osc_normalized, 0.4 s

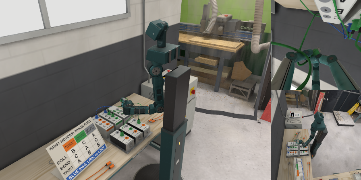R 417 13 246, 92 -36 -15, 39 88 29, 15, tips 0 -18 153, -9 -5 138, -17 10 153. Base. Camera -713 1184 1252, 56 -67 -48, -78 -63 -2

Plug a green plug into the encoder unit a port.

[-0.008, 0.058, 0.001, -0.111, 0.044, 0.068, 1.00, 0.000, 0.000, 0.000, 0.000, 0.000, 0.000, 0.000, 0.000, 0.000, 0.000, 0.000, 0.000]
